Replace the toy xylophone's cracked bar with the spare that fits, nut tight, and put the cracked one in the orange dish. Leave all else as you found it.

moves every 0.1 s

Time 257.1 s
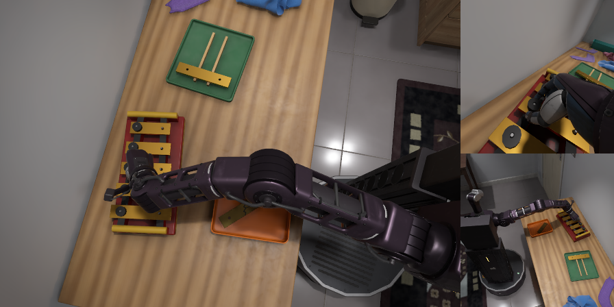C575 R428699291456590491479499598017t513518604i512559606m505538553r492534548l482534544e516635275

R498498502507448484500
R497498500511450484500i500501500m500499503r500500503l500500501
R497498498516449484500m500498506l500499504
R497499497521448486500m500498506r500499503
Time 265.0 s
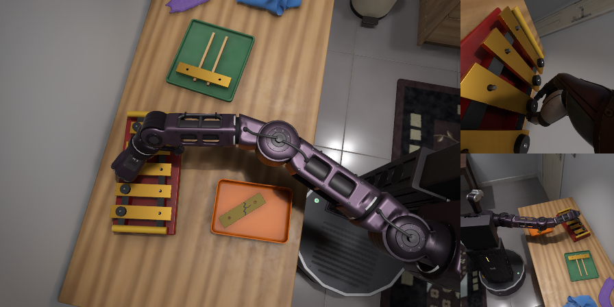C575 R428699291457588522454500411014t512519604i512556606m506536562r492534555l482533550e521660297

R499499498496533495500
R498498498493543493500t501503500i501497499
R497498499488550491500t501509499i501492497m500500499r500500499l500500499
R496498501484553491500t501514497i502487495m500500497r500500497l500500498
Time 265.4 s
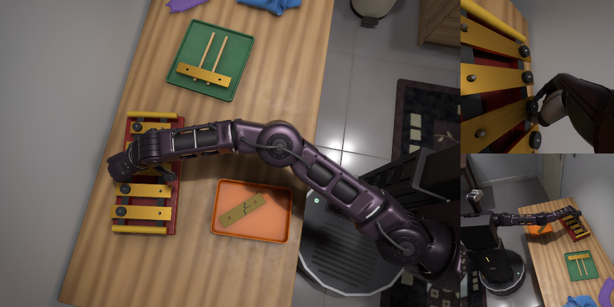C575 R427699290483594530413500451012t512520604i513554605m506536561r492534555l482533549e521649294

R497498502479554493500t501515496i502485495
R499499503475554496500t502515496m500500497l501500498
R501499504474553502500m500500497r500500498l501501498
R502499504474552506500r500500498
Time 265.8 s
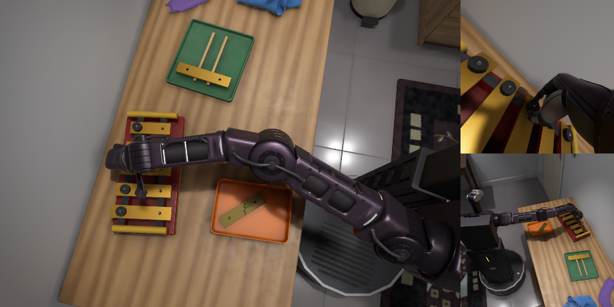C575 R427699291500600502402499522011t512521604i513554605m506536558r492534552l483534547e517646287

R504499503476551510500m500500497r500500498l500500498e502481495
R505499502478551513500e502476490
R506500501482550515500m500500497r500500498l500500498e500474482
R506500499486550516500
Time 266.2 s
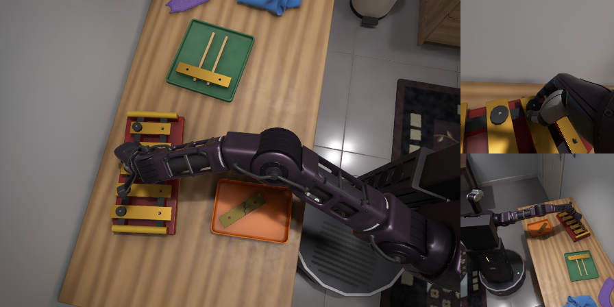C575 R428699292476595482439500579011t513521604i513554605m506536554r492534550l482534545e518637284

R506500497491552517500
R505500495495554516500t501513497m500501499r499501498l500501499
R503500494498550512500
R502500494499544507500
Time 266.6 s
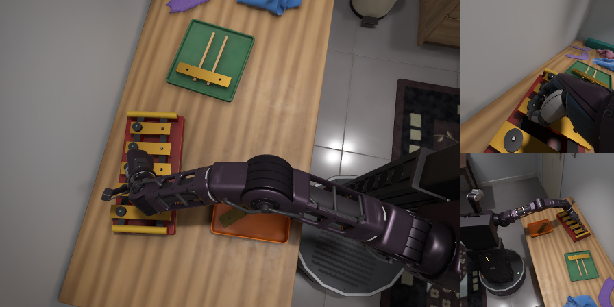C575 R428699291453588499495499600011t512522604i512555605m506537553r491534548l482535544e514636271

R502500496499534504500
R503500498499519502500
hold
Rt502511497r500501499l500500499
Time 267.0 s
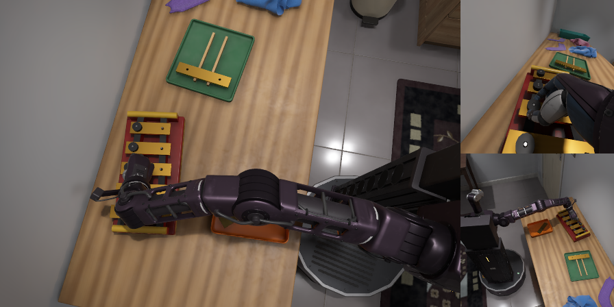C575 R428699291451586513526500597011t512522604i512555605m506537553r491535547l482535543e510644266

hold
Rt501509498i502487496
R501499498500496500500t500503499i501495499
R501499499499489499500t500499500i500501500r500499501l500500501
R500498500499472497500t500497500i500503500e512474516
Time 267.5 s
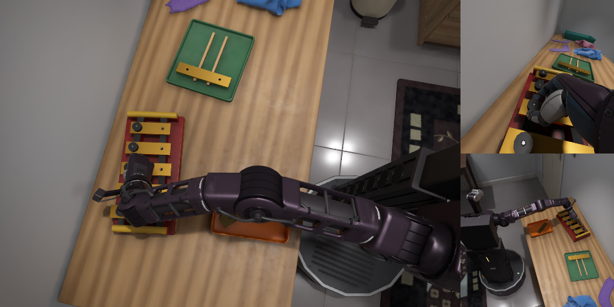C575 R428699291451587508516500599013t512522604i512558606m506537553r491535547l481535543e510642267

R500499503499456493500t500497500
R501499504501448489500t500498500
R499499503504447486500
R497498501508448485500i500501500m500500501r500500501l501500501
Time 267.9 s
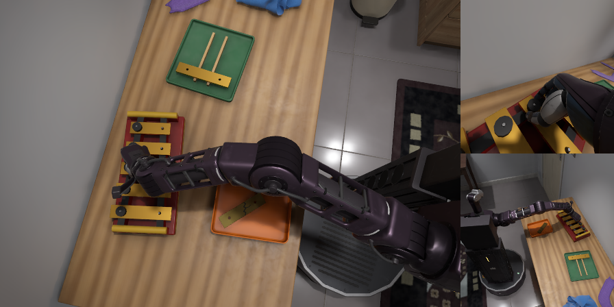C575 R428699291469594482449500586016t512520604i512559605m506537553r491534548l481535544e517634279

R496498500512450484500m500499505l501499502
R497498498518450485500m500500505r500499505l500499502
R498499496522447486500t500500501m499500505
R499499495526446490500m499500503l500500501
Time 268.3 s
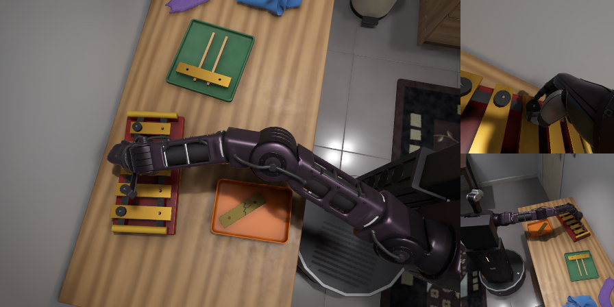C575 R427699291498600495406500534017t512519604i512560606m505537558r492533552l481534546e518643287

R500500494527446494500l500500501
R502500495528445500500m500500501r500500501
R504500495526445504500l500500501
R505500497522445508500l501500501
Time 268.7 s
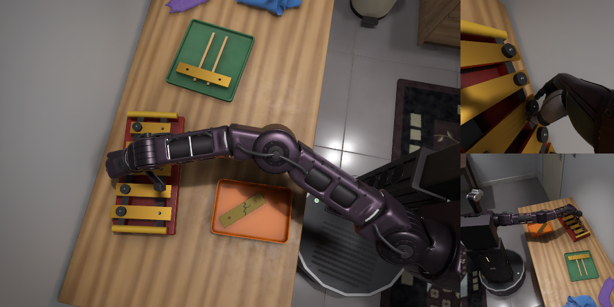C575 R427699290487595528408499460017t512519605i512560606m505537560r492533553l481534547e519647291

R506500499518446510500t500501499
R505501500512447510500
R505501501508448508500l500500501
R503500499504461505500m500500501r500500501
